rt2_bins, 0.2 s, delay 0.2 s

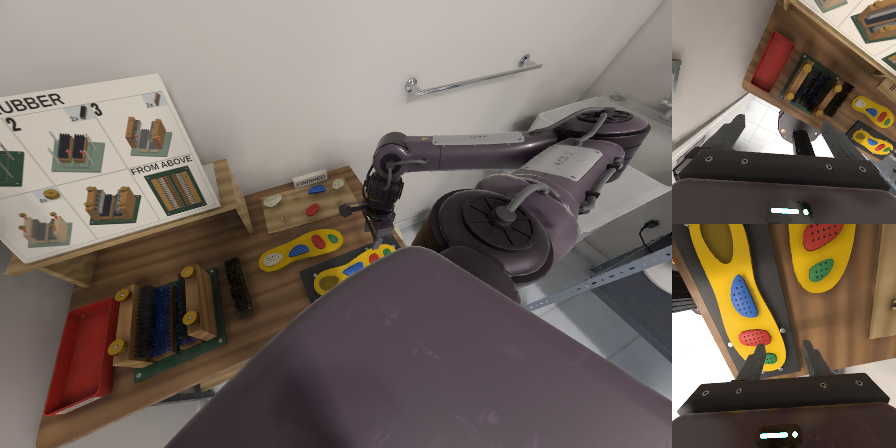R 254 -391 884, 1 0 -100, 83 -56 1, 53. L 523 232 1221, 0 0 -100, 0 -100 0, 110. Base. Head -49 54. Camera 102 -56 1448, 38 -44 -82, -75 -66 0

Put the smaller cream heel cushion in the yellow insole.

0 151 114 132 127 128 149 133 128 128 128 128 128 128 0 128 128 128 128 128
